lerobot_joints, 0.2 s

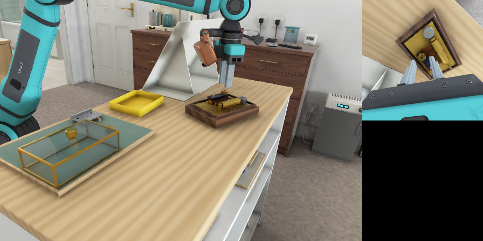R joints -18 20 78 0 81 156, 827 242 100, 0 0 -100, 66 -75 0, 33. Camera 1044 -549 334, -38 82 -42, 90 44 5
{"j1.pos": -17.6, "j2.pos": 20.4, "j3.pos": 77.8, "j4.pos": -0.1, "j5.pos": 81.4, "j6.pos": 156.0, "grip.pos": 30}

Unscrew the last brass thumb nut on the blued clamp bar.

{"j1.pos": -17.7, "j2.pos": 20.6, "j3.pos": 78.5, "j4.pos": -0.1, "j5.pos": 80.5, "j6.pos": 156.0, "grip.pos": 30}
